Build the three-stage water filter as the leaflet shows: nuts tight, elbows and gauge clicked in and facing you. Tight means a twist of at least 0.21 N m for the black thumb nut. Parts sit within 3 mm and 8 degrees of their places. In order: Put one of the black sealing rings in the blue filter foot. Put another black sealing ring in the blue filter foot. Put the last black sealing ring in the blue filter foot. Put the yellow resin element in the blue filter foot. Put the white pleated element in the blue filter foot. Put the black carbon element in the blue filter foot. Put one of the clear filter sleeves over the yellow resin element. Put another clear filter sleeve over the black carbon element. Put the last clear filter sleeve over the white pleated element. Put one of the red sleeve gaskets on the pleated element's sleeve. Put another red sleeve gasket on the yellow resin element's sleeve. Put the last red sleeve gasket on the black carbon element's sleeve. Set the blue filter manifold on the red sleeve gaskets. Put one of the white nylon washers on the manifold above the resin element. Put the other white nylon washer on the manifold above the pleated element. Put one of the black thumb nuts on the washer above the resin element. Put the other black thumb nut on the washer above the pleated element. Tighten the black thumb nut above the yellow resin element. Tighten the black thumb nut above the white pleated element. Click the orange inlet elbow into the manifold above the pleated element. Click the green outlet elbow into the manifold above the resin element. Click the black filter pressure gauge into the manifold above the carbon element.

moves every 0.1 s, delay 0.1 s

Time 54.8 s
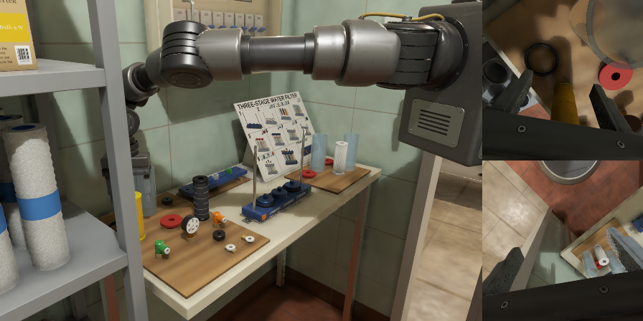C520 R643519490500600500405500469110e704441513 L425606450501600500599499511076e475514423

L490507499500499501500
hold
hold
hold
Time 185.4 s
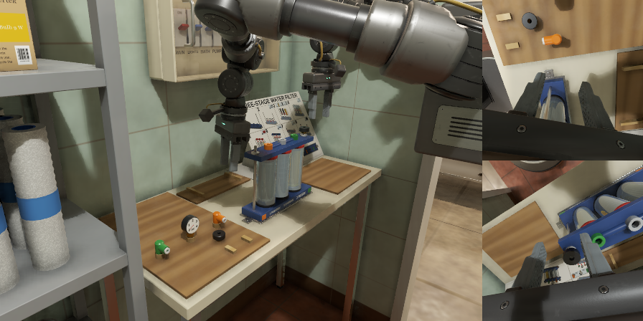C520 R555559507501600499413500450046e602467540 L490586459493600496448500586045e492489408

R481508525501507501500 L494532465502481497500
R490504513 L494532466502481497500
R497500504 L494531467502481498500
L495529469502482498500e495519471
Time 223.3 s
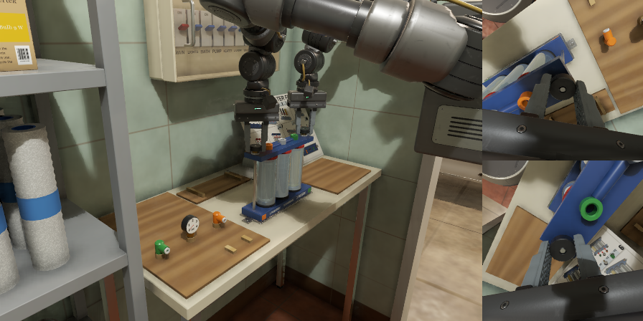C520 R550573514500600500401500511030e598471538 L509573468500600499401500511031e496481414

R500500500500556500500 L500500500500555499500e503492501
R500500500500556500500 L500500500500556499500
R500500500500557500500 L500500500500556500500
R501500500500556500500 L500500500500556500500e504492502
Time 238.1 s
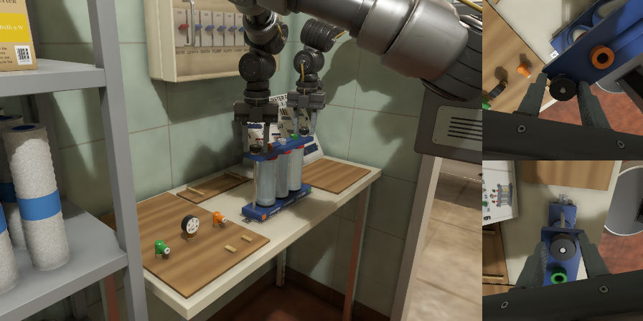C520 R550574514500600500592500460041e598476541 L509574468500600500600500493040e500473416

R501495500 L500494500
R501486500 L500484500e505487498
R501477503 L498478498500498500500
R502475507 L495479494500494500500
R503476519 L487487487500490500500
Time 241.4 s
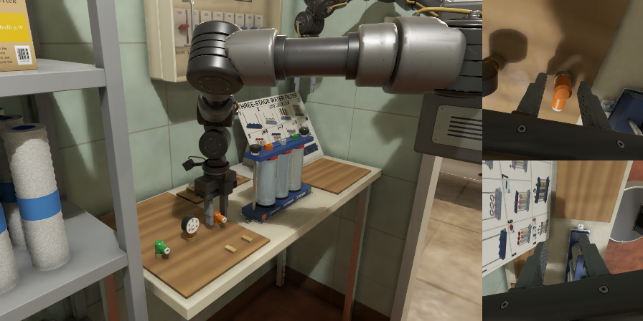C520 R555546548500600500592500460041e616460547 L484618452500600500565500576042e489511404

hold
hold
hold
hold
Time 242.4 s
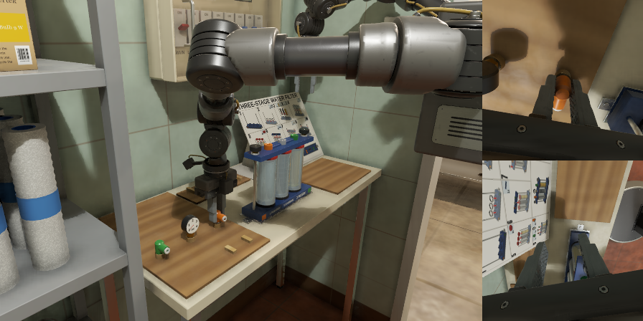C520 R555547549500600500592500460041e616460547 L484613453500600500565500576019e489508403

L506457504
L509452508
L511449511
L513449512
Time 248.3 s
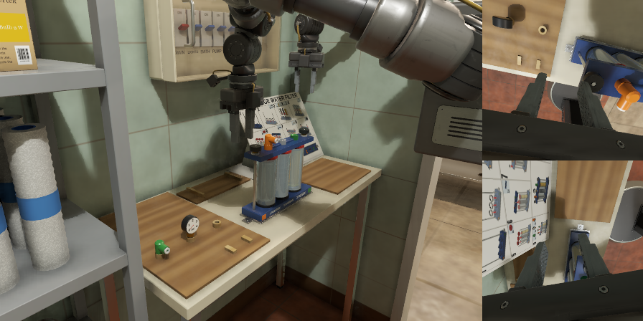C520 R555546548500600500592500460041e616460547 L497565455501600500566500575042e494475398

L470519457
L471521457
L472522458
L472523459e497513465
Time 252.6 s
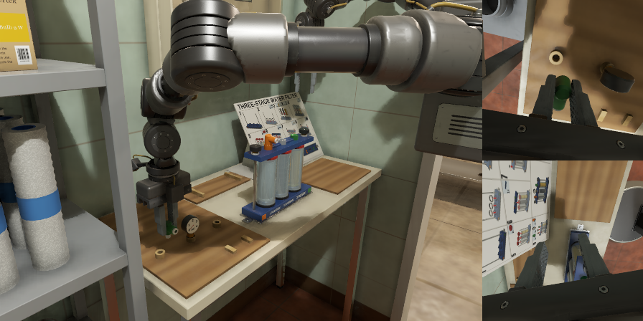C520 R555546549500600500592500460041e616459548 L462601419499600500566500575019e488502370

L541461510e504476492
L541462513
L539462516
L538465520e503473515
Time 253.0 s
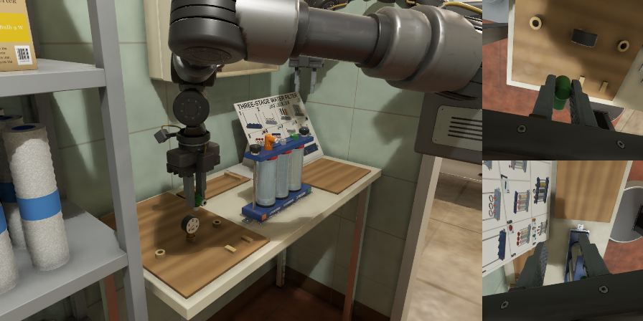C520 R555546549500600500592500460041e616460547 L478585423499600500566500575019e489493368

L538466525e504467523
L536467531
L534469535e505471533
L531472538e508469540
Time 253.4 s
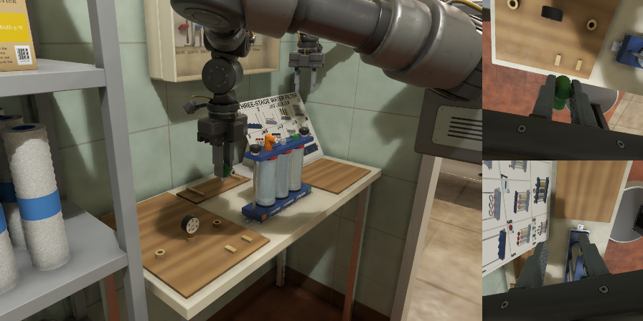C520 R555546549500600500592500460041e616460547 L493572434499600500566500575019e491481378

L529474541e510471543
L528478544e510479544
L527481546e511485546
L525484548e513487547
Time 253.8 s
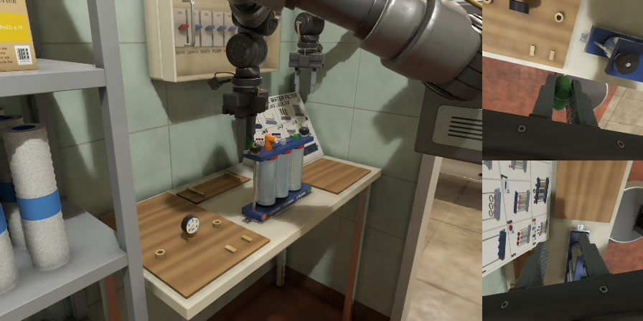C520 R555546549500600500592500460041e616460547 L505562450500600500566500575019e495471396

L525486549
L525489549
L526493549
L527497548
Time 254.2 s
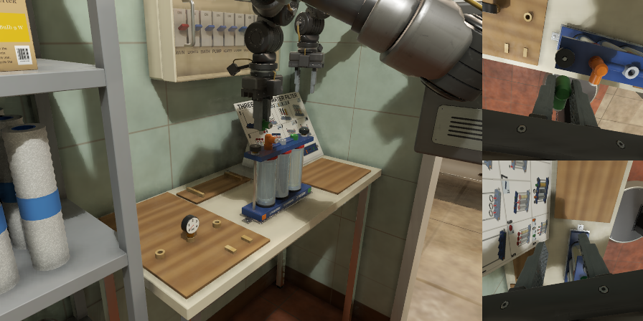C520 R555546549500600500592500460041e616460547 L515556470500600500566500575019e502468416

L530500548
L531505545e525503546
L533509544
L534513542
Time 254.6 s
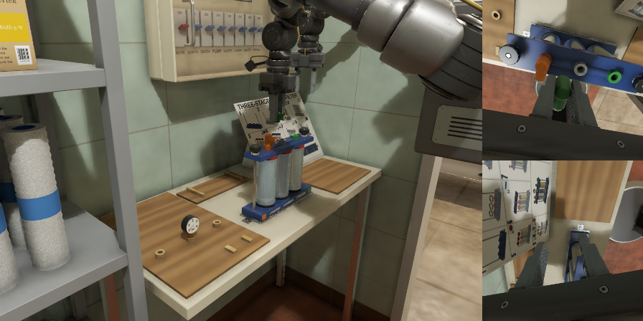C520 R555546549500600500592500460041e616460547 L528557489500600500566500575019e513469435

L533517538
L525520527
L516519515
L506512505
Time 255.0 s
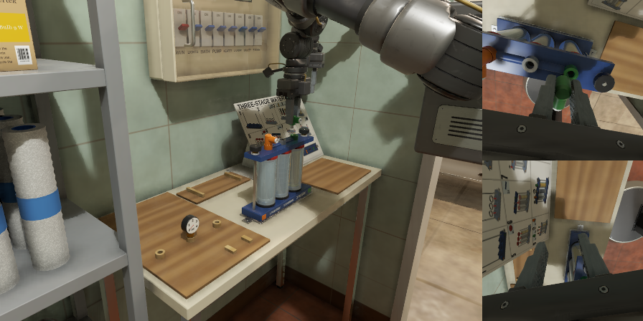C520 R555547549500600500592500460041e616460547 L540564503500600500566500575019e521476448

hold
hold
hold
hold
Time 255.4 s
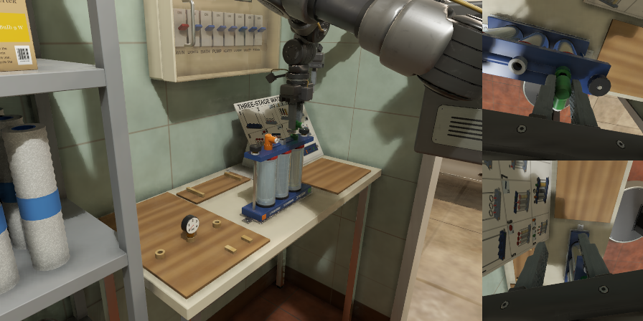C520 R555546548500600500592500460041e616460547 L540566503500600500566500575019e521476448

L501501501
L501502500500501500500
L501504500
L500505500
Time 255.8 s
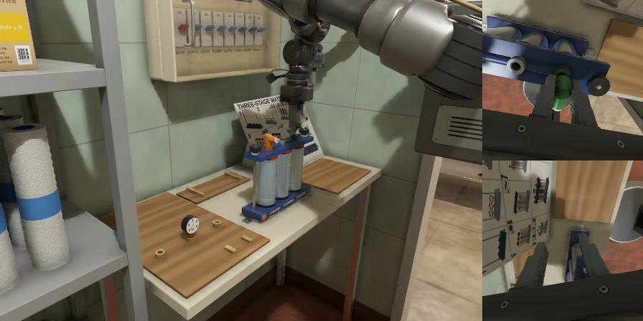C520 R555547549500600500592500460041e616460547 L541567504500600500566500575019e521477449

L500505500
L500505500
L500506500
L500507500
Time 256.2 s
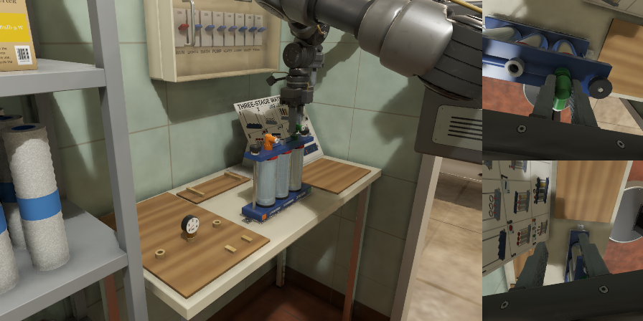C520 R555546549500600500592500460041e616460547 L541569504500600500567500575019e521478449

L500506500
L501505500
L501504500
hold
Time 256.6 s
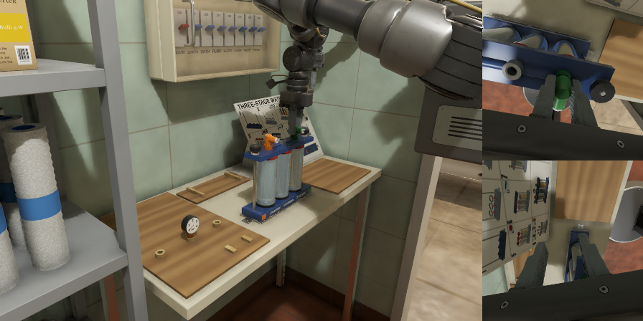C520 R555546548500600500592500460041e616460547 L541571503500600500567500575019e520480449

hold
L501501500
L501499500500500499500
hold
hold
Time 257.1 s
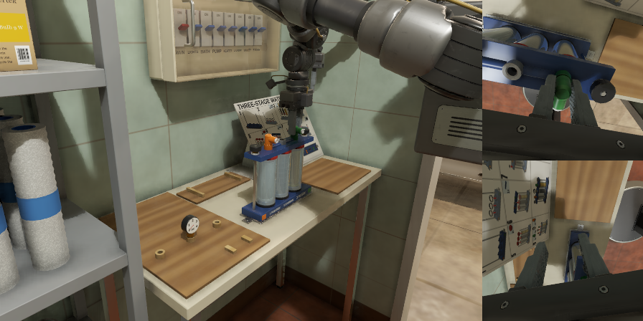C520 R555547549500600500592500460041e616460547 L541571503500600500567500575019e520479449

hold
L501499501500500500517
hold
hold
hold
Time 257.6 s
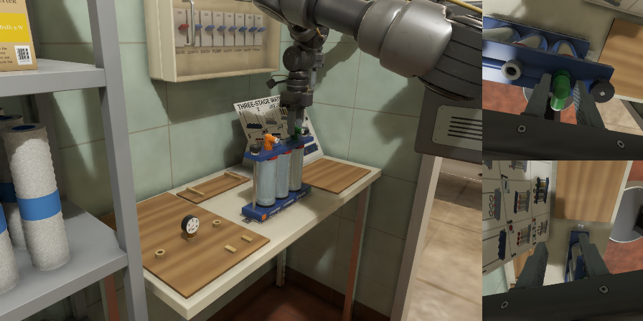C520 R555546549500600500592500460041e616460547 L541571504500600500567500575036e521479450

L500494499
L499484499
L498478498500501500500
L495478496500503500500
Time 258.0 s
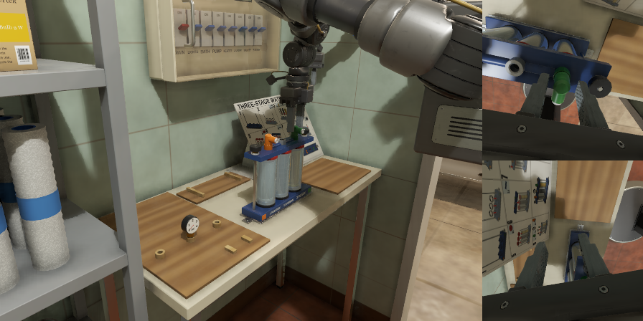C520 R555547549500600500592500460041e616460547 L540565504500600500567500574036e521476448

L487482489499508500500
L475487481499513500500e488484478
L466492474500517500500e482486471
L462494470500519500500e479489468
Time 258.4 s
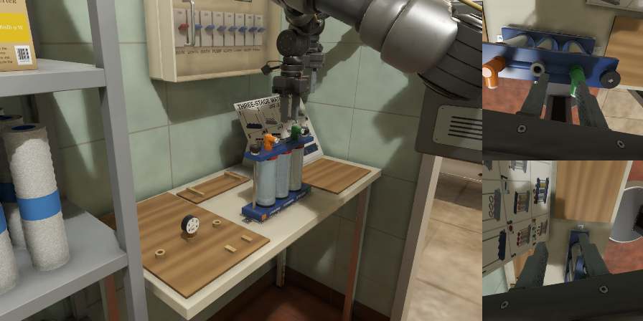C520 R555547549500600500592500460041e616460547 L532560497500600500578500562036e516470440

L462496469500519500506e479492467
L462498469500519500500e481493467
L462501470500519500500
L462503469500519500500
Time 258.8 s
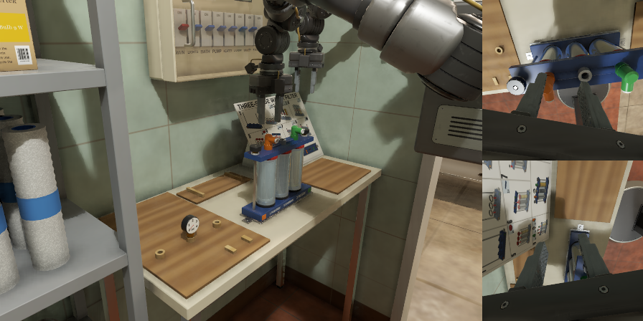C520 R555547549500600500592500460041e616460547 L516559485500600500592500539042e508467427

L463506469500519500500
L464509469500519500500
L464513469500520500500
L466518470500520500500
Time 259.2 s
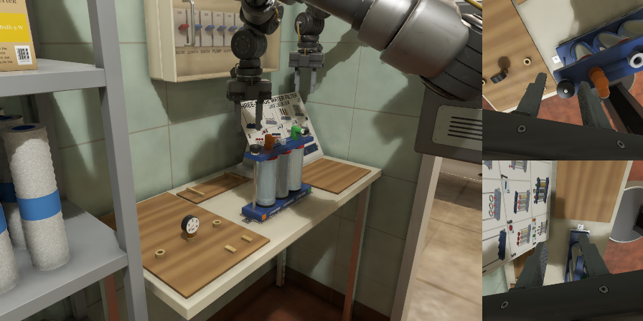C520 R555546549500600500592500460041e616460547 L501562472500600500599500512042e501469414

L469522471500519500500e484518476
L471526471500519501500e482525475
L473529470500519501500e483527475
L474530470500519501500e485527476
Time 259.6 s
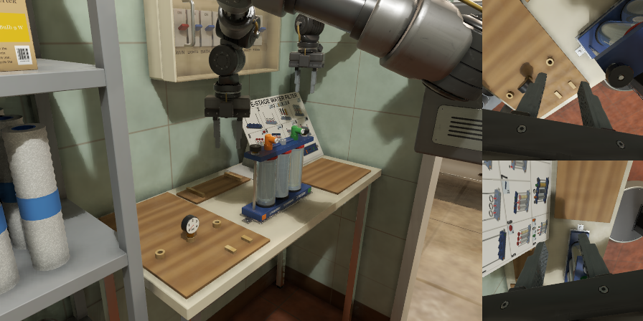C520 R555546549500600500592500460041e616460547 L488573460500600500599500485042e494477404

L475530471500519500500e487527477
L476530471500519500500e489526477
L477531471500520500500e490528476
L478531470500520500500e492525477
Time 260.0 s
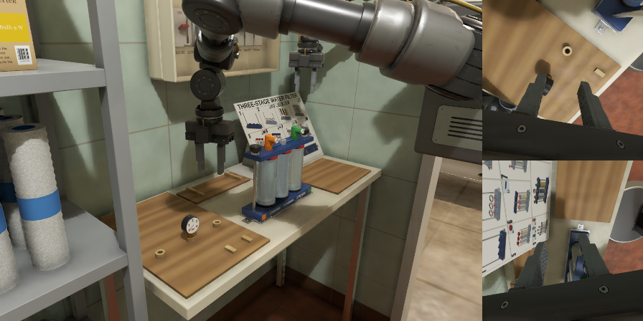C520 R555547549500600500592500460041e616460547 L478585448500600500591500459042e490488395

L478530471500519500500e494523479
L479528472500517501500e495523479
L484523478500514501500e496520484
L489515485500510500500e498511489
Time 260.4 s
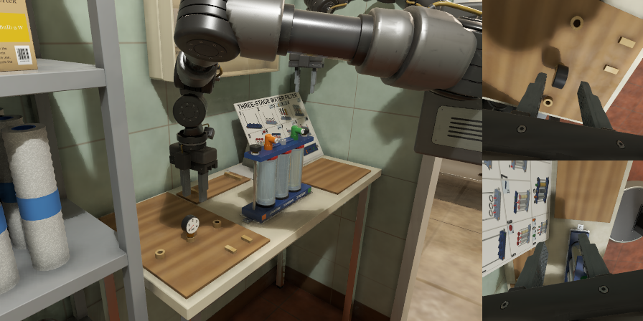C520 R555546549500600500592500460041e616459547 L470597437500600500578500438042e487498387

L494508492500505500500e500503496
L498503497500502500500e500501498
hold
hold
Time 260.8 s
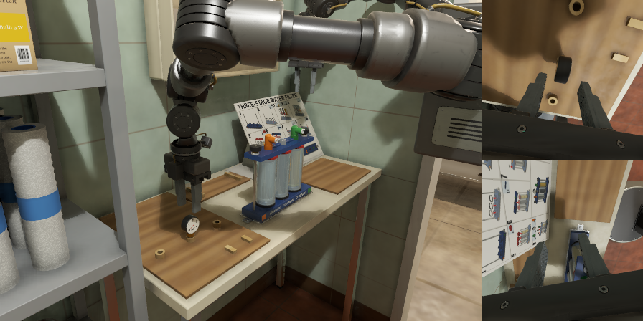C520 R555546549500600500592500460041e616459547 L468599435500600500575500434042e487499386

hold
L500511500
L501522501
L501527500
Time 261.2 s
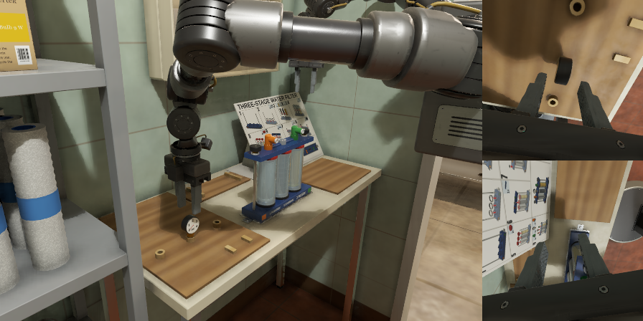C520 R555546549500600500592500460041e616460547 L468603435500600500575500434042e487501387

L500525500
L500523500
L500520500
L500512500
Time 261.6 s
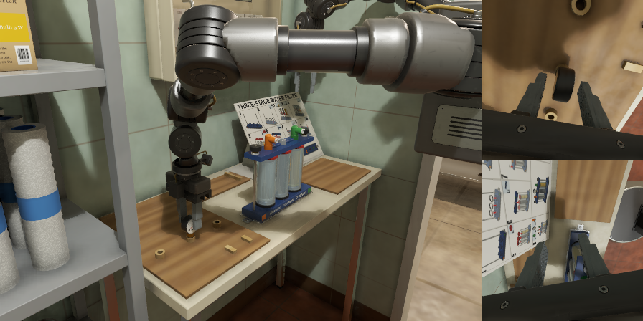C520 R555546549500600500592500460041e616460547 L468613435500600500575499434042e487508389

L500504500
hold
L501499500500500500467
hold
L500500500
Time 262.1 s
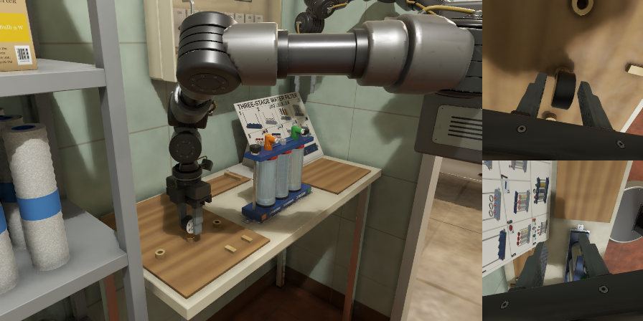C520 R555546549500600500592500460041e616460547 L468614435500600500575500434037e487508389

hold
hold
hold
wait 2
L500490500
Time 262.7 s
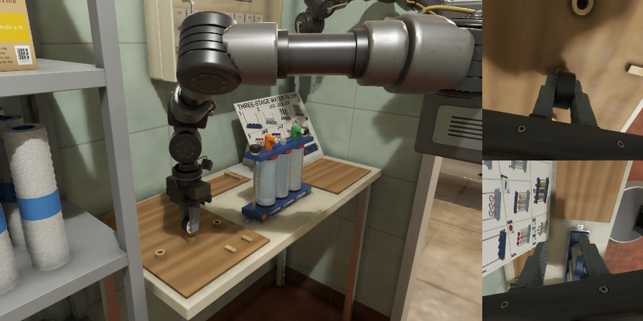C520 R555546549500600500592500460041e616460547 L468614435500600500575500434019e487508389

L501480502
L502475510
L505476521
L509476535
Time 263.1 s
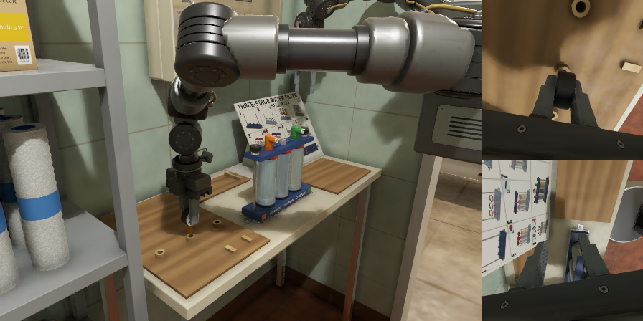C520 R555546548500600500592500460041e616460547 L469607438500600500575500434019e487503390

L513476544
L516475547
L518472545
L520468542
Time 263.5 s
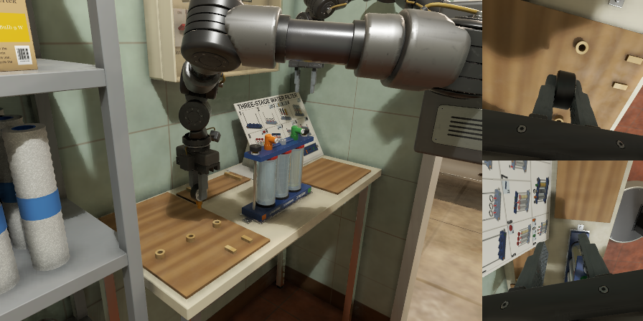C520 R555547549500600500592500460041e616460547 L474597455500600500575500434019e490498404

L522467538
L524464536
L525463532
L527460530e514474522
